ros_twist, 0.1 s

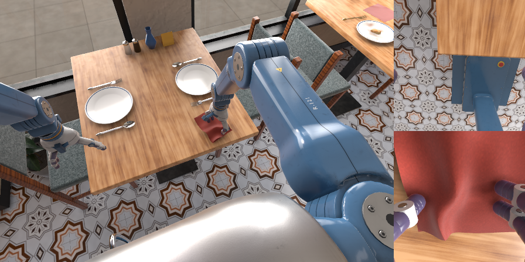R 575 -304 768, -1 0 -100, 97 26 -1, 70, tips 0 -44 146, 12 43 147, -12 43 146. L 546 225 945, 0 0 -100, 0 -100 0, 126, tips 0 75 145, 12 -74 147, -12 -74 147. Camera 143 -26 1586, 46 -19 -86, -37 -93 1

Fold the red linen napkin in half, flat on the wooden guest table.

right_twist: {linear: {x: 0.000, y: 0.000, z: 0.000}, angular: {x: 0.00, y: 0.00, z: 0.00}}
right_gripper: {position: 0.071}
right_thumb: {thumb_x: 0.000, thumb_y: 0.000, thumb_z: 0.000}
right_index: {index_x: 0.000, index_y: 0.000, index_z: 0.000}
right_middle: {middle_x: 0.000, middle_y: 0.000, middle_z: 0.000}
left_twist: {linear: {x: 0.000, y: 0.000, z: 0.000}, angular: {x: 0.00, y: 0.00, z: 0.00}}
left_gripper: {position: 0.126}
left_thumb: {thumb_x: 0.000, thumb_y: 0.000, thumb_z: 0.000}
left_index: {index_x: 0.000, index_y: 0.000, index_z: 0.000}
left_middle: {middle_x: 0.000, middle_y: 0.000, middle_z: 0.000}
